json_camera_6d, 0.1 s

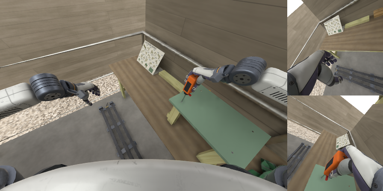R 244 -58 513, -19 52 83, -37 -82 43, 38, tips 9 12 127, 20 64 127, -3 65 133, -10 41 57, -22 41 52. L -274 17 531, 0 61 79, -27 76 -59, 54, tips 15 -13 125, 21 -81 126, 4 -82 125, -13 -81 122, -27 -84 109. Base. Head 0 52. Camera 845, 0 -62 -79
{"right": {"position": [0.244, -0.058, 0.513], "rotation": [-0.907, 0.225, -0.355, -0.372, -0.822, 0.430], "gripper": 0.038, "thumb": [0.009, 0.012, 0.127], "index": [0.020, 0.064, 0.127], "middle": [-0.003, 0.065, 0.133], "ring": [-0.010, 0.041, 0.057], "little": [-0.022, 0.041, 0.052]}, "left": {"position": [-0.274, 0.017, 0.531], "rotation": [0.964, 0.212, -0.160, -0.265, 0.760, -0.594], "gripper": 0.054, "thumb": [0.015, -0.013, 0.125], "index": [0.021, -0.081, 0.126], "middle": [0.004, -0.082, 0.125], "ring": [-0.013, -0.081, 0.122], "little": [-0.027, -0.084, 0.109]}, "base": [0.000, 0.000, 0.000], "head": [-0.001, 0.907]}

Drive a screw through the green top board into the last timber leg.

{"right": {"position": [0.247, -0.064, 0.505], "rotation": [-0.913, 0.208, -0.351, -0.355, -0.829, 0.432], "gripper": 0.023, "thumb": [0.013, 0.037, 0.127], "index": [0.020, 0.048, 0.122], "middle": [0.001, 0.049, 0.127], "ring": [-0.011, 0.041, 0.058], "little": [-0.021, 0.041, 0.052]}, "left": {"position": [-0.274, 0.018, 0.530], "rotation": [0.964, 0.212, -0.160, -0.265, 0.761, -0.593], "gripper": 0.054, "thumb": [0.016, -0.012, 0.125], "index": [0.022, -0.081, 0.126], "middle": [0.004, -0.082, 0.125], "ring": [-0.013, -0.081, 0.122], "little": [-0.027, -0.084, 0.109]}, "base": [0.000, 0.000, 0.000], "head": [-0.003, 0.907]}
